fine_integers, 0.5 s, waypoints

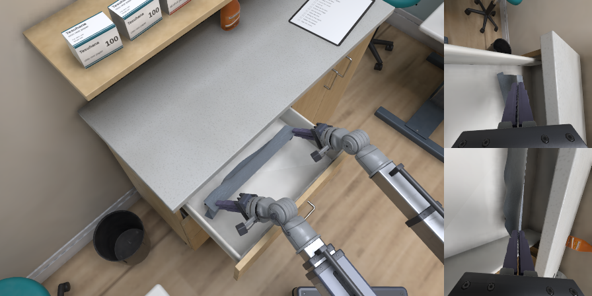R 719 305 847, 52 53 -67, 47 48 74, 2. L 460 566 847, 29 69 -67, 48 50 72, 2. Camera 130 550 1865, 46 1 -89, 0 -100 -1
71938,30495,84702,9933,24203,10783,204,45973,56645,84716,9071,26644,12541,205

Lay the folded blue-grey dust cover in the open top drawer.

69143,27595,80025,10831,26399,7075,0,43129,53855,80018,10834,28939,8277,0
